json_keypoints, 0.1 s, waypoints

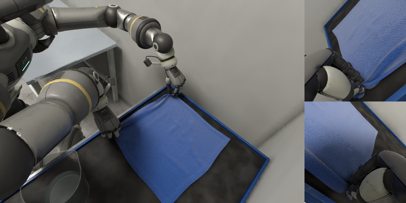R 524 -151 15, 0 0 -100, 67 -74 0, 0, tips 12 32 104, 18 43 106, 6 46 105, -10 38 103, -23 39 92. L 731 43 16, 0 0 -100, -67 74 0, 0, tips 13 -34 104, 18 -45 106, 5 -44 105, -11 -39 103, -23 -40 92. Camera 613 -451 562, 6 63 -78, 100 1 8
{"right": {"points": [523.6, -151.5, 135.3, 517.4, -143.4, 15.3, 530.9, -158.5, 15.3], "thumb": [12.1, 31.6, 104.2], "index": [18.4, 43.3, 105.9], "middle": [6.1, 45.6, 104.8], "ring": [-10.5, 38.5, 102.6], "little": [-23.5, 39.5, 91.8]}, "left": {"points": [730.5, 43.6, 135.5, 724.1, 50.6, 15.5, 737.5, 35.8, 15.6], "thumb": [13.4, -33.9, 104.3], "index": [17.9, -45.4, 105.8], "middle": [4.6, -43.9, 105.0], "ring": [-10.5, -38.7, 102.7], "little": [-23.3, -39.7, 92.1]}}

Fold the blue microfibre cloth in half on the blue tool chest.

{"right": {"points": [513.1, -136.8, 181.4, 506.2, -129.6, 61.4, 519.7, -144.3, 61.4], "thumb": [20.0, 74.5, 73.3], "index": [14.9, 17.2, 90.7], "middle": [4.3, 32.8, 97.8], "ring": [-10.5, 39.3, 102.5], "little": [-23.2, 40.2, 91.8]}, "left": {"points": [718.3, 58.7, 179.9, 711.7, 66.2, 59.9, 725.8, 50.8, 59.9], "thumb": [20.8, -76.6, 72.2], "index": [15.3, -19.2, 90.6], "middle": [4.1, -31.2, 97.3], "ring": [-10.4, -39.3, 102.5], "little": [-23.3, -40.5, 92.0]}}
